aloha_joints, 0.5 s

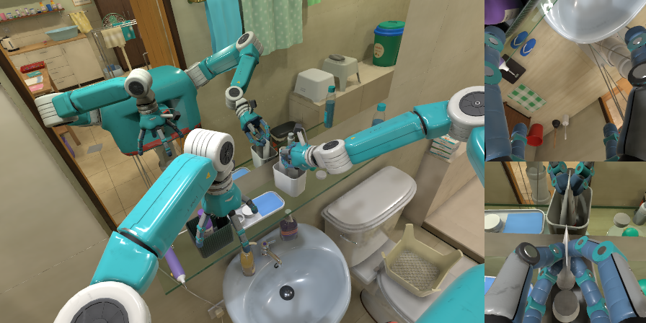R joints 111 60 -110 104 40 -47 -127, 640 -218 135, 88 4 -47, -30 -71 -63, 6, tips 0 -6 122, 10 0 122, 0 13 123, -9 0 123. L joints 113 39 -79 75 -64 98 -29, 475 90 192, 0 0 -100, 0 -100 0, 126, tips 0 73 123, 73 0 123, 0 -73 123, -73 0 123. Torso joints 605. Camera 103 229 679, 69 -37 -62, -55 -83 -12
[1.966, 0.683, -1.382, 1.310, -1.123, 1.718, -0.507, 1.00, 0.000, 0.073, 0.123, 0.073, 0.000, 0.123, 0.000, -0.073, 0.123, -0.073, 0.000, 0.123, 1.932, 1.039, -1.921, 1.820, 0.696, -0.828, -2.213, 0.04, 0.000, -0.006, 0.122, 0.010, 0.000, 0.122, 0.000, 0.013, 0.123, -0.009, 0.000, 0.123, 0.605]

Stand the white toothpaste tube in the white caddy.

[1.966, 0.684, -1.382, 1.310, -1.123, 1.718, -0.506, 1.00, 0.000, 0.073, 0.123, 0.073, 0.000, 0.123, 0.000, -0.073, 0.123, -0.073, 0.000, 0.123, 1.927, 1.038, -1.920, 1.823, 0.688, -0.830, -2.207, 0.00, 0.000, 0.004, 0.116, -0.006, 0.002, 0.112, 0.000, -0.008, 0.109, 0.007, 0.002, 0.113, 0.605]
